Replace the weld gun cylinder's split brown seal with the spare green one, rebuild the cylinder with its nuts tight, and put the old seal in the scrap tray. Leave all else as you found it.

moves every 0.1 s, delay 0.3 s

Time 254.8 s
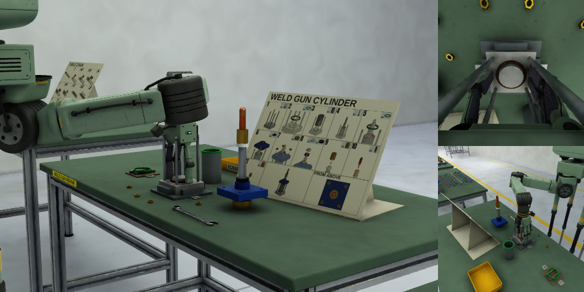C510 R475592664500600500444500583069e482533574

hold
hold
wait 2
R500490500
R500476500
R500459500
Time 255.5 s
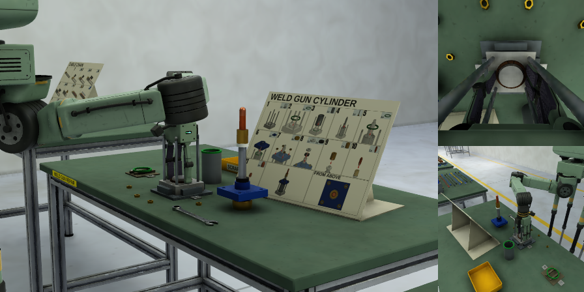C510 R475592664500600500444500583058e482533574

R500449500
R500443500
R500442500500500500500
R500443500
R500449500
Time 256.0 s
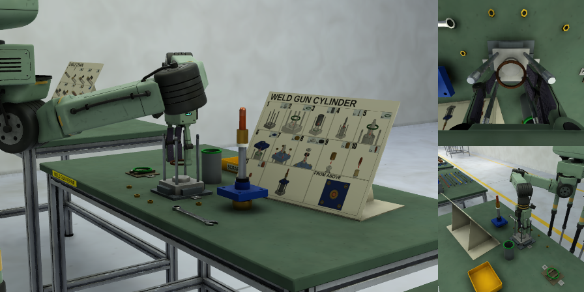C510 R475577664500600500444500583058e480526574

R500467501
hold
hold
R500501500
B501500500
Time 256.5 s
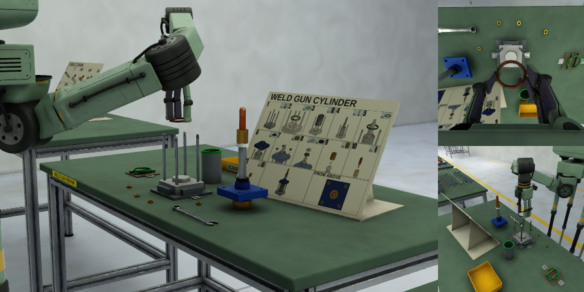C510 R475550664500600500444500583058e477514577

B509503500
B523509499
B537514499
B543516499
B541515499
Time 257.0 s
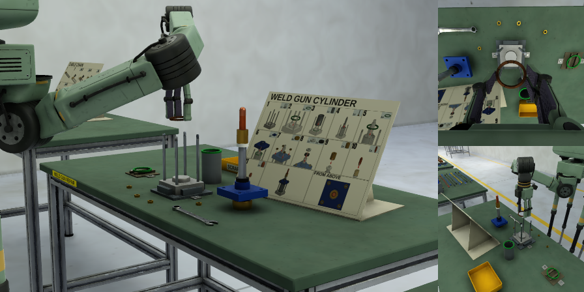C510 R475550665500600500444500583058e477514578

B529511499
B513505500
hold
hold
hold
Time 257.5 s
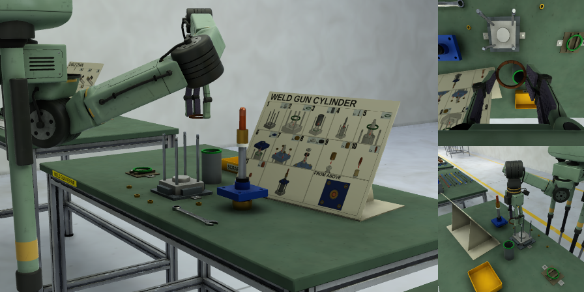C510 R488551682500600500445500583058e489514595

hold
hold
hold
R506505512
R513512524
